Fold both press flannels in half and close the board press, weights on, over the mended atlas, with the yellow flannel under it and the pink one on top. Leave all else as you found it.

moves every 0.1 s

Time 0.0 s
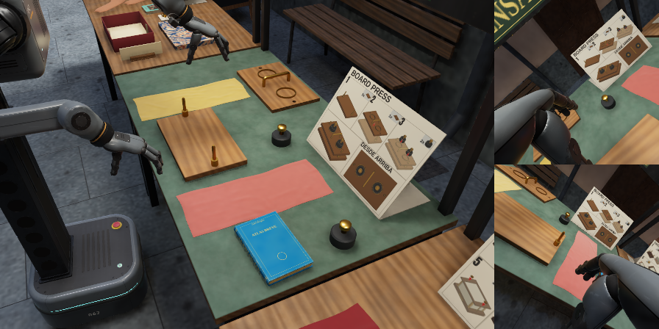C540 R423683463501600501596499529096t517487622i529606624m506607625r482607621e320618419 L469644550501600500404501472096t517513622i529394623m506393625r482393621e391575612

hold
L499500499499500500500
L498502496496499501500
L495505491492497502500
L492507485486495503500e500506505
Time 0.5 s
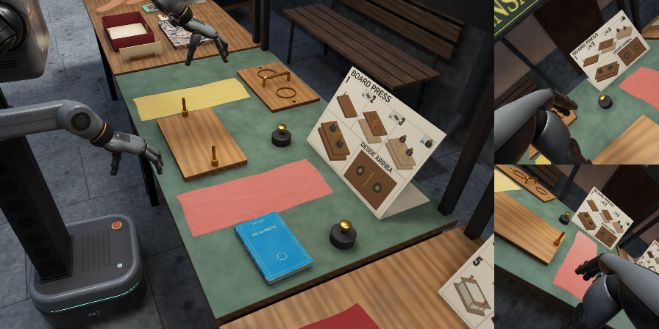C540 R423683463501600501596499529096t517487622i529606624m506607625r482607621e320618419 L468645548499600494405498470096t517513622i529394623m506393625r482393621e391577613

L489508479479492505500e499508507
L487507474473489507500e499512510
L485504469468486510500e498516512
L484498466463482513500e497517514
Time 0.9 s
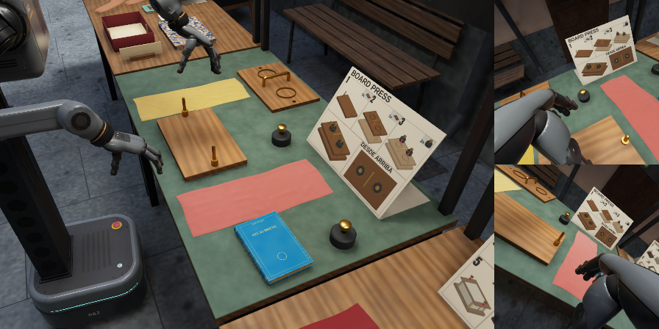C540 R423682463501600501596499529096t517487622i529606624m506607625r482607621e320618419 L462647535493590458412475460096t517513622i529394623m506393625r482393621e391581617

L484494465459477516500e496521515
L488485467456473520500e494522517
L492478472452470524500e493526518
L499471480450467528500e490528520
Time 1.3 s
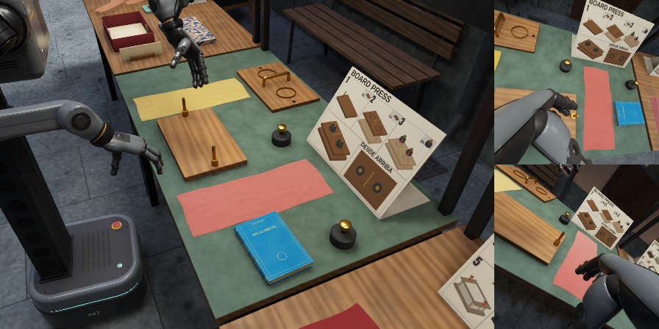C540 R423683463501600501596499529096t517487622i529606624m506607625r482607621e320618419 L457640519500545411442427463096t517513622i529394623m506393625r482393621e389590624

L507467492448463534500e488529520
L515467505446461538500e486530520
L522469520445460542500e483531521
L528477534444459546500e481532520
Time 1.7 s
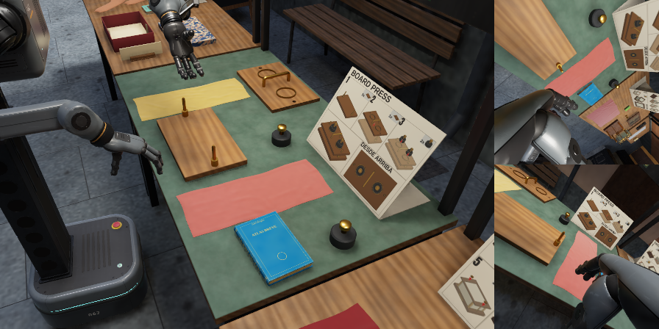C540 R423683463501600501596499529096t517487622i529606624m506607625r482607621e320618419 L464624520549483414501402520096t517513622i529394623m506393625r482393621e383602632

L531488548444459548500e479532519
L530502559443459550500e476531518
L527517567442459551500
L521531572442459550500
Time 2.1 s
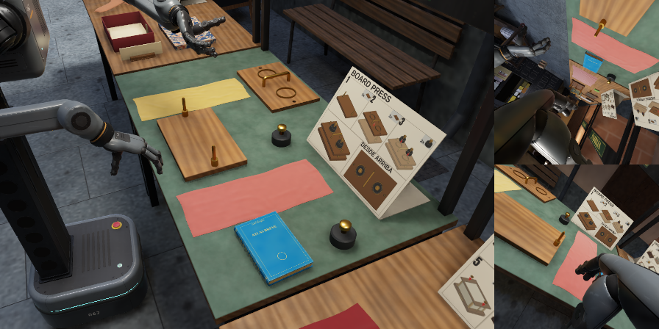C540 R423682463501600501596499529096t517487622i529606624m506607625r482607621e320617419 L479624546597494477520465591096t517513622i529394623m506393625r482393621e374613639

L512544573443459549500
L501553569445460546500
L491559564448459543500
L483558564455458539500e471517512
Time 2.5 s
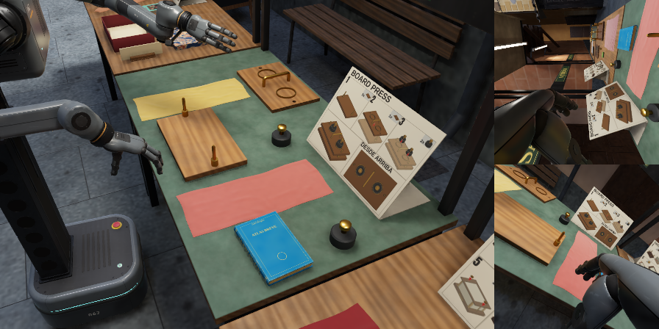C540 R423683463501600501596499529096t517487622i529606624m506607625r482607621e320617419 L480648577579560512459538582096t517513622i529394623m506393625r482393621e361625645

L476548562466459531500e473507514
L471540559474460526500e474504513
L467535552478463523500e476503511
L464533545482466521500e478502510
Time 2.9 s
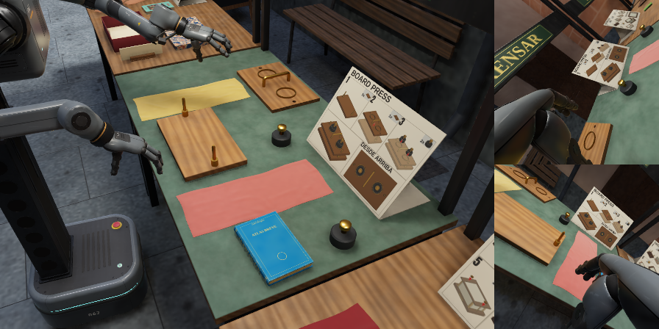C540 R423683463501600501596499529096t517487622i529606624m506607625r482607621e320618419 L467667602539591512410536524096t517513622i529394623m506393625r482393621e350627650

L463529538486469519500e480501508
L464524532488472517500e483500506
L467520526491476514500e486499505
L471516520494480511500e489499504
